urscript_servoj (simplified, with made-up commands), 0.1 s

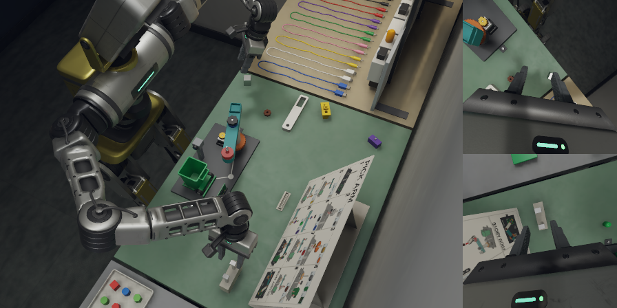R joints 104 39 -116 89 -89 85 -42, 494 -261 133, 0 -26 -97, -100 -1 0, 42. L joints 111 96 -108 133 -69 98 -103, 227 315 172, -27 -22 -94, -60 80 -1, 48. Torso joints 405. Base. Camera 739 -546 1231, -31 43 -85, 88 48 -7
right: servoj([1.8208, 0.6794, -2.0187, 1.5610, -1.5458, 1.4808, -0.7353])
right: rq_move(159)
left: servoj([1.9386, 1.6688, -1.8816, 2.3188, -1.2106, 1.7118, -1.8060])
left: rq_move(144)
set_torso([0.405])
set_base([0.000, 0.000, 0.0000])

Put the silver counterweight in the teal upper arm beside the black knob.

left: servoj([1.9842, 1.7948, -1.9899, 2.3222, -1.3898, 1.7603, -2.0561])
set_base([0.000, 0.000, -0.0001])
